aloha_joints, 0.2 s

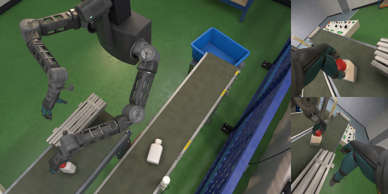R joints 107 19 -95 97 -111 81 -99, 556 27 551, 0 0 -100, 100 0 0, 96, tips 15 -12 123, 21 106 124, 4 106 125, -13 107 122. L joints 62 22 -38 64 45 -72 1, 740 205 434, 0 0 -100, -94 34 0, 42, tips 15 -18 125, 21 -75 126, 4 -75 125, -12 -76 122. Torso joints 330. Base. Camera 670 734 1639, -37 -31 -88, -61 79 -2
[1.075, 0.387, -0.656, 1.109, 0.785, -1.264, 0.021, 0.43, 0.015, -0.018, 0.125, 0.021, -0.075, 0.126, 0.004, -0.075, 0.125, -0.012, -0.076, 0.122, 1.860, 0.329, -1.658, 1.690, -1.934, 1.417, -1.736, 1.00, 0.015, -0.012, 0.123, 0.021, 0.106, 0.124, 0.004, 0.106, 0.125, -0.013, 0.107, 0.122, 0.330, 0.000, 0.000, 0.000]

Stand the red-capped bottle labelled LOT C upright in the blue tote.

[1.075, 0.387, -0.656, 1.108, 0.785, -1.264, 0.021, 0.20, 0.015, -0.028, 0.125, 0.021, -0.066, 0.126, 0.004, -0.064, 0.125, -0.012, -0.065, 0.122, 1.860, 0.328, -1.658, 1.690, -1.934, 1.417, -1.736, 1.00, 0.015, -0.012, 0.123, 0.021, 0.106, 0.124, 0.004, 0.106, 0.125, -0.013, 0.107, 0.122, 0.330, 0.000, 0.000, 0.000]
